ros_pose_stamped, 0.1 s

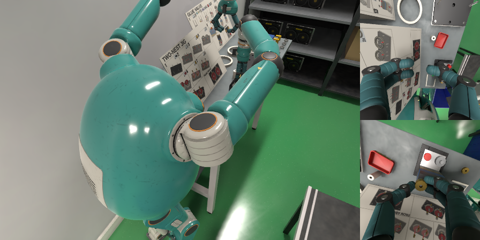R 527 92 984, -1 1 -100, -73 -69 0, 17, tips 0 -17 145, 12 16 146, -12 17 146. L 587 263 1111, -2 0 -100, 37 -93 0, 22, tips 0 20 129, 12 -19 130, -12 -19 130. Base. Camera -222 -502 1619, 40 59 -70, 80 -60 -4
right_pose: {position: {x: 0.5270, y: 0.0925, z: 0.9844}, orientation: {x: -0.918, y: 0.397, z: 0.006, w: 0.003}}
right_gripper: {position: 0.0166}
right_thumb: {thumb_x: 0.0000, thumb_y: -0.0172, thumb_z: 0.1453}
right_index: {index_x: 0.0115, index_y: 0.0162, index_z: 0.1459}
right_middle: {middle_x: -0.0115, middle_y: 0.0169, middle_z: 0.1458}
left_pose: {position: {x: 0.5874, y: 0.2635, z: 1.1105}, orientation: {x: -0.982, y: -0.189, z: 0.008, w: 0.000}}
left_gripper: {position: 0.0219}
left_thumb: {thumb_x: 0.0000, thumb_y: 0.0203, thumb_z: 0.1292}
left_index: {index_x: 0.0115, index_y: -0.0187, index_z: 0.1303}
left_middle: {middle_x: -0.0115, middle_y: -0.0187, middle_z: 0.1303}
base: {forward: 0.0000, left: 0.0000, turn_left: 0.000}

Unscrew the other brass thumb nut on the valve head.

right_pose: {position: {x: 0.5268, y: 0.0915, z: 0.9844}, orientation: {x: -0.913, y: 0.409, z: 0.006, w: 0.003}}
right_gripper: {position: 0.0151}
right_thumb: {thumb_x: 0.0000, thumb_y: -0.0182, thumb_z: 0.1453}
right_index: {index_x: 0.0115, index_y: 0.0172, index_z: 0.1459}
right_middle: {middle_x: -0.0115, middle_y: 0.0179, middle_z: 0.1458}
left_pose: {position: {x: 0.5872, y: 0.2632, z: 1.1108}, orientation: {x: -0.982, y: -0.189, z: 0.008, w: 0.000}}
left_gripper: {position: 0.0224}
left_thumb: {thumb_x: 0.0000, thumb_y: 0.0200, thumb_z: 0.1290}
left_index: {index_x: 0.0115, index_y: -0.0183, index_z: 0.1302}
left_middle: {middle_x: -0.0115, middle_y: -0.0183, middle_z: 0.1302}
base: {forward: -0.0001, left: 0.0000, turn_left: 0.000}
